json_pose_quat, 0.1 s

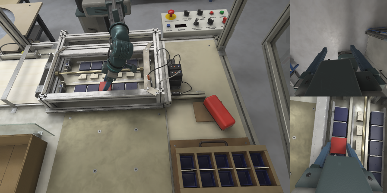R 38 -801 67, -48 0 -88, 0 100 0, 52. L 794 169 39, 0 0 -100, 0 -100 0, 80. Camera 246 -1256 704, -3 52 -86, 100 -2 -5
{"right": {"position": [0.038, -0.801, 0.067], "rotation": [0.246, 0.002, -0.969, 0.000], "gripper": 0.052}, "left": {"position": [0.794, 0.169, 0.039], "rotation": [0.001, -1.000, 0.000, -0.001], "gripper": 0.080}}

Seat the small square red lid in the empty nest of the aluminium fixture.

{"right": {"position": [0.036, -0.799, 0.067], "gripper": 0.045}}
